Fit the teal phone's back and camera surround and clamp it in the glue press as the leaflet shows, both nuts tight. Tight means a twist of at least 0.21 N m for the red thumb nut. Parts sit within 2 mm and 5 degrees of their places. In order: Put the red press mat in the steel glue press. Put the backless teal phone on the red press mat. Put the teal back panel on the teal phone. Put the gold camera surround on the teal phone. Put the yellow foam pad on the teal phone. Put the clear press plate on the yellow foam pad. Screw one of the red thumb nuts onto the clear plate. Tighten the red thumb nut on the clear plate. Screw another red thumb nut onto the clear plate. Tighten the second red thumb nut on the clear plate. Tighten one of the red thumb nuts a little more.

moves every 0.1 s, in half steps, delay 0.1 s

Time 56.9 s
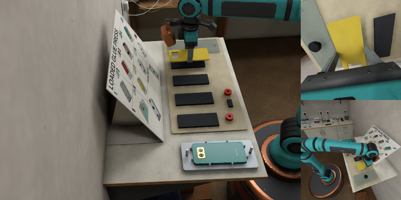C546 R531689495500600500503500400074

hold
hold
R503498478
R503498452
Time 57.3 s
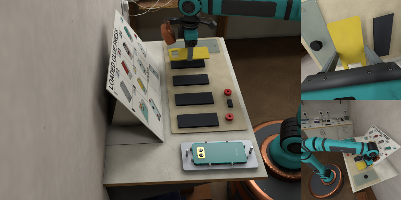C546 R531689495500600500503500400074

R505498414500502500500
R506498388
R507498367
R509498361498502500500
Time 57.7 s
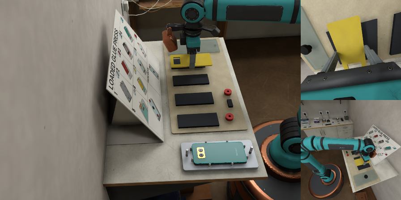C546 R533689479500600501502501400074

R508498357
R508498357498504500500
R510498357
R510498357
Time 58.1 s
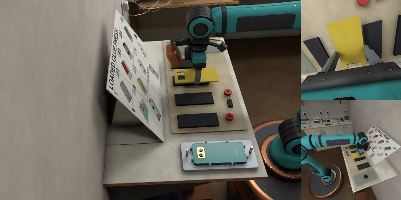C546 R535689456500600501500501400074

R510500357498502500500
R510500357
R510498357
R513498359
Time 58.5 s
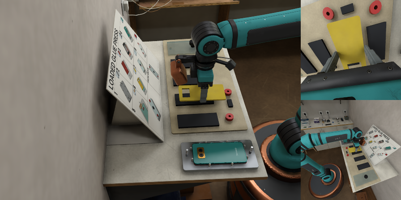C546 R538689433500600501500501400074

R513498359
R513498359
R510498357
R510500357498498500500
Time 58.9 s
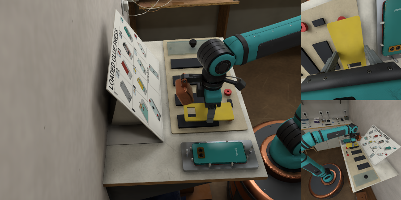C546 R541689410500600501500501400074

R513500359
R511500365498496500500
R510502383
R507508407
